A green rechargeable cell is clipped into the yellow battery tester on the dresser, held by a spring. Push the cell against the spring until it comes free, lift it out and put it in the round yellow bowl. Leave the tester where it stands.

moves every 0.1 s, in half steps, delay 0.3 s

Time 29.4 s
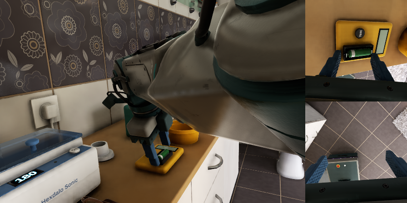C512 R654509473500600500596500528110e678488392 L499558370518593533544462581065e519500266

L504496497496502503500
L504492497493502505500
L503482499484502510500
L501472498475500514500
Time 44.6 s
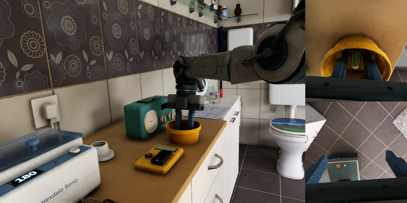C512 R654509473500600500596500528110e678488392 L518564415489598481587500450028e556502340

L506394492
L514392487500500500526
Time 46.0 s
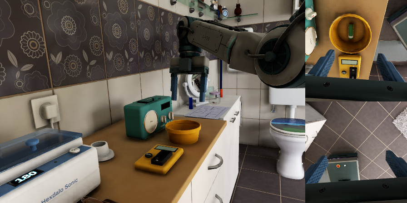C512 R654509473500600500596500528110e678488392 L522535411489598482587500450080e556504338

hold
hold
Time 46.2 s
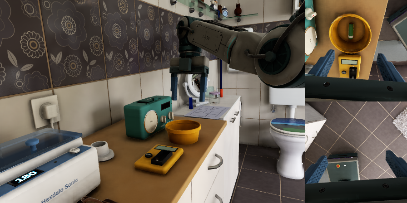C512 R654509473500600500596500528110e678488392 L522535411489598482587500450080e556504338

hold
hold
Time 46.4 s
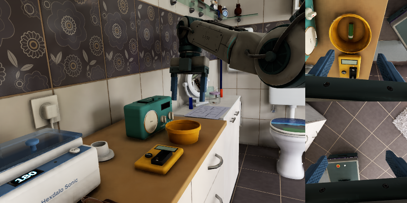C512 R654509473500600500596500528110e678488392 L522535411489598482587500450080e556504338

done
